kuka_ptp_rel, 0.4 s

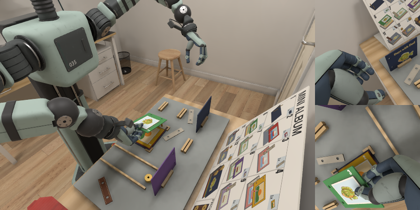R joints 97 62 72 119 42 -9 64, 449 -119 95, 16 95 -26, 7 -28 -96, 1, tips 13 33 105, 18 46 105, 3 45 105, -10 45 102. L joints 138 54 38 107 28 -12 -33, 534 208 195, -7 -42 -91, -99 17 0, 30, tips 13 -18 104, 18 -60 105, 3 -60 105, -11 -61 102. Torso joints 753. Base. Camera 709 -464 534, -37 68 -63, 91 42 -8

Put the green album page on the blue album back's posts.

R: PTP_REL {A1 -1.76, A2 -0.91, A3 -0.65, A4 -2.01, A5 -1.62, A6 -1.80, A7 -0.75}
R: GRIP(0.0)
L: PTP_REL {A1 -0.04, A2 -0.03, A3 0.01, A4 -0.05, A5 -0.02, A6 -0.02, A7 0.00}
L: GRIP(29.9)
